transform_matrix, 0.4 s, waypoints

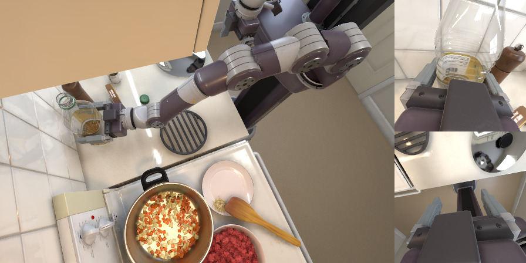R 287 12 224, 0 0 -100, 0 -100 0, 94. L 792 83 108, 95 -26 -17, -27 -96 0, 94. Camera 643 380 706, -26 -25 -93, -91 38 16
right matrix: 1.000 0.000 -0.001 0.287 0.000 -1.000 -0.001 0.012 -0.001 0.001 -1.000 0.224; gripper: 0.094
left matrix: 0.168 -0.267 0.949 0.792 -0.045 -0.964 -0.263 0.083 0.985 0.001 -0.174 0.108; gripper: 0.094

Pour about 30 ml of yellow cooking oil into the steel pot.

left matrix: 0.165 -0.265 0.950 0.794 -0.043 -0.964 -0.262 0.082 0.985 0.002 -0.170 0.107
